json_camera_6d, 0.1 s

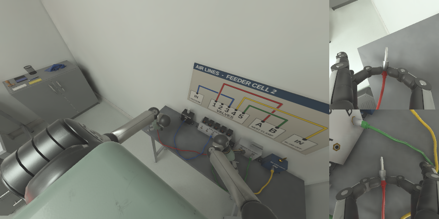R 430 340 743, 51 71 49, -20 65 -73, 8, tips 0 -15 129, 23 83 143, 0 10 131, -23 88 141. L -74 122 893, -31 23 92, 90 -25 37, 7, tips 0 15 129, 23 -86 142, 0 -10 131, -23 -79 145. Base. Camera 806, 0 -67 -74
{"right": {"position": [0.430, 0.340, 0.743], "rotation": [0.835, -0.277, -0.475, -0.201, 0.651, -0.732], "gripper": 0.008, "thumb": [0.000, -0.015, 0.129], "index": [0.023, 0.083, 0.143], "middle": [0.000, 0.010, 0.131], "ring": [-0.023, 0.088, 0.141]}, "left": {"position": [-0.074, 0.122, 0.893], "rotation": [-0.312, -0.941, 0.130, 0.897, -0.247, 0.365], "gripper": 0.007, "thumb": [0.000, 0.015, 0.129], "index": [0.023, -0.086, 0.142], "middle": [0.000, -0.010, 0.131], "ring": [-0.023, -0.079, 0.145]}, "base": [0.000, 0.000, 0.000]}

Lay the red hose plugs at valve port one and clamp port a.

{"right": {"position": [0.430, 0.336, 0.734], "rotation": [0.847, -0.367, -0.385, -0.063, 0.650, -0.757], "gripper": 0.000, "thumb": [0.000, -0.007, 0.124], "index": [0.023, 0.076, 0.146], "middle": [0.000, -0.005, 0.121], "ring": [-0.023, 0.088, 0.141]}, "left": {"position": [-0.040, 0.129, 0.871], "rotation": [-0.200, -0.966, 0.163, 0.948, -0.148, 0.281], "gripper": 0.000, "thumb": [0.000, 0.003, 0.122], "index": [0.023, -0.088, 0.141], "middle": [0.000, 0.009, 0.118], "ring": [-0.023, -0.078, 0.145]}, "base": [0.000, 0.000, 0.000]}
